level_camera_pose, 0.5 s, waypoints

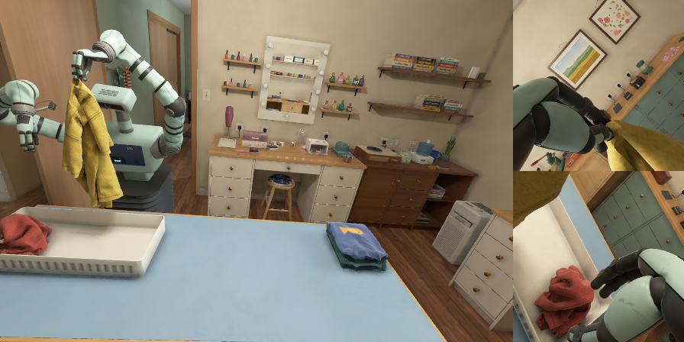R -808 365 836, -5 99 13, 41 14 -90, 44, tips 13 11 104, 18 67 105, 3 68 106. L -543 92 777, -4 88 -47, 9 47 88, 0, tips 14 -41 103, 18 -50 107, 4 -32 98. Base. Camera 1514, 5 41 91, 99 -11 0
R298591459495599513541514410044t500500500i500500500m500500500 L364523444496588453509547588000t500500500i500500500m500500500 B500500500

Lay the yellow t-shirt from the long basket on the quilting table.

R299591459494599513541514410044t500499500 L365523444495588453509547588000t505467477i497534481 B502585500
